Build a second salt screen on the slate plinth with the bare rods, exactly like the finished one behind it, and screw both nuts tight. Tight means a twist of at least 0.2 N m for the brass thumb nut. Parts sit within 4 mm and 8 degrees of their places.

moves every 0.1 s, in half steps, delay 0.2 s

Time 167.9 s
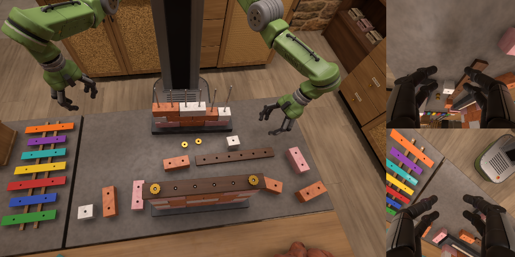C562 R410639355500600500568500574048t518468647i518532646m482533647r482468647e426598429 L581675353459590483539500408051t518534647i518466646m482466647r482534647e567610430

B502501500
B508505500
B516510500
R504500497 L501502498 B525515500
B533520500
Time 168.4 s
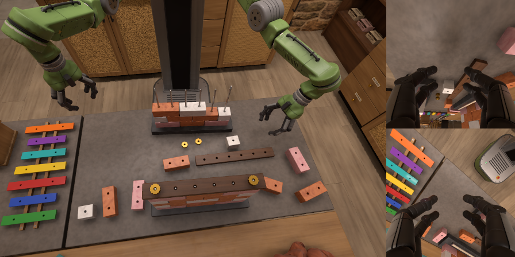C562 R411639354500600500568500574048t518468647i518532646m482533647r482468647e428598425 L582674351459590482539499408051t518534647i518466646m482466647r482534647e570609427

B540524500
B545527500
B548529500
B550531500
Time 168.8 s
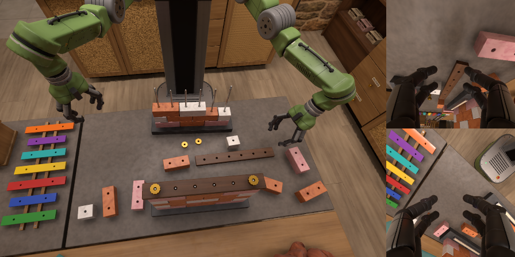C562 R421639339500600500568500574048t518468647i518532646m482533647r482468647e439598409 L592675336459590483539500408051t518534647i518466646m482466647r482534647e580609411

B550531500
B549530500
B547528500
B543525500
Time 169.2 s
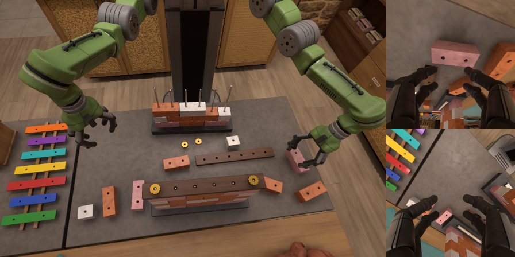C562 R436639318500600500568500574048t518468647i518532646m482533647r482468647e453598389 L607675316459590482539500408051t518534647i518466646m482466647r482534647e594610391

B537522500
B530518500
B522514500
B514509500
